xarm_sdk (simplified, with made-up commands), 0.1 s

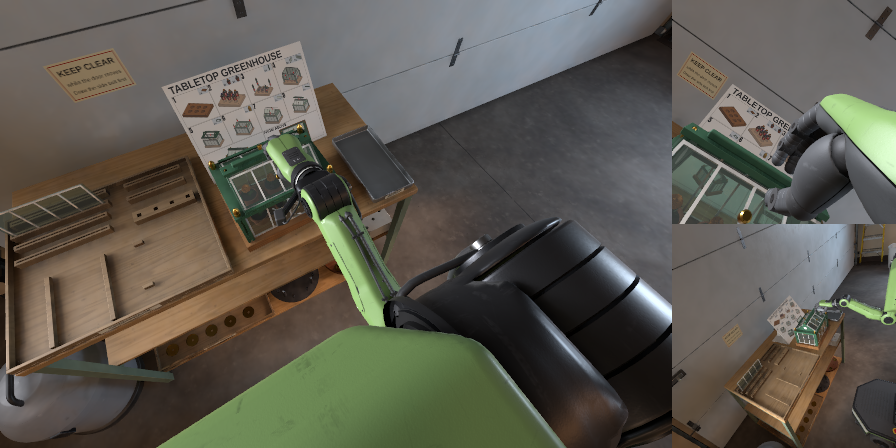R 563 -158 273, 57 0 -82, 82 0 57, 23, tips 15 28 124, 23 66 125, 6 66 125, -10 40 66. Base. Camera 106 -34 806, 42 -25 -87, -52 -85 0
arm.set_servo_cartesian([562.5, -157.6, 273.4, 144.9, 0.1, 89.9])
arm.set_gripper_position(203)
arm.move_thumb(15.0, 27.8, 124.4)
arm.move_index(23.5, 65.5, 125.1)
arm.move_middle(6.5, 65.9, 125.2)
arm.move_ring(-9.9, 40.3, 65.8)
base.move(0.0, 0.0, 0.0)

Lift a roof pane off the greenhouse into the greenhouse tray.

arm.set_servo_cartesian([562.6, -157.7, 252.0, 144.9, 0.1, 89.8])
arm.set_gripper_position(208)
arm.move_thumb(14.7, 27.4, 123.9)
arm.move_index(23.5, 65.7, 125.2)
arm.move_middle(6.5, 66.3, 125.2)
arm.move_ring(-9.9, 40.3, 65.9)
